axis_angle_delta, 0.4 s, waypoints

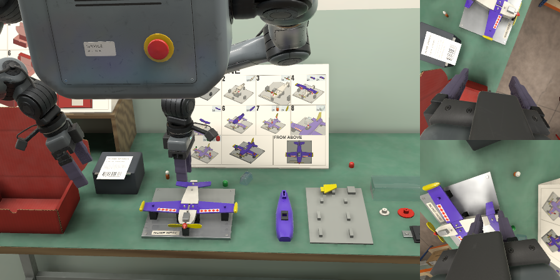R 354 5 879, -1 1 -100, 99 -11 -1, 36. L 207 225 983, 6 -34 -94, -99 -17 0, 94. Base. Camera -936 -234 1737, 86 11 -50, 9 -99 -5

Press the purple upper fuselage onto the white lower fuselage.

right position: -2.6 -7.1 1.2; rotation: -0.01 0.00 1.00 25.4; gripper: 6.2
left position: 0.0 0.0 0.0
base: 0.0 0.0 0.0
